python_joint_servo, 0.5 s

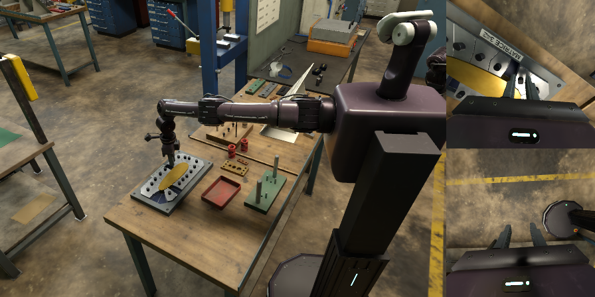R joints 133 58 -139 104 -84 13 59, 439 -391 1075, -7 -18 -98, -93 38 0, 40. L joints 58 85 -88 43 -67 19 -34, 273 744 907, 0 -1 -100, 100 7 0, 19. Torso joints 811. Base. Camera -737 400 1826, 77 8 -63, 9 -100 -2
right.servo_j([2.319, 1.006, -2.423, 1.818, -1.468, 0.218, 1.032])
right.gripper.move(0.040)
left.servo_j([1.019, 1.480, -1.535, 0.756, -1.169, 0.340, -0.588])
left.gripper.move(0.019)
torso.move(0.811)
base.move(0.000, 0.000, 0.000)

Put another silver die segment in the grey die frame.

right.servo_j([2.321, 1.008, -2.424, 1.819, -1.469, 0.217, 1.031])
left.servo_j([1.103, 1.650, -1.456, 1.053, -1.281, 0.212, -0.459])
